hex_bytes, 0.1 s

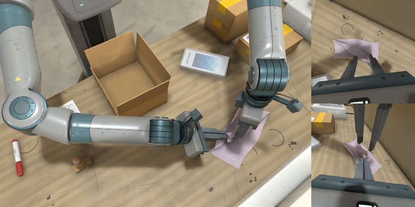R 215 743 289, 80 57 18, 22 0 -98, 2. L 267 697 302, 7 100 -5, -40 -2 -92, 46. Camera 809, -1 88 48, 100 1 0

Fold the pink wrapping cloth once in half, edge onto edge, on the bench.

800800800800800800FFF80181981B800800800A3D
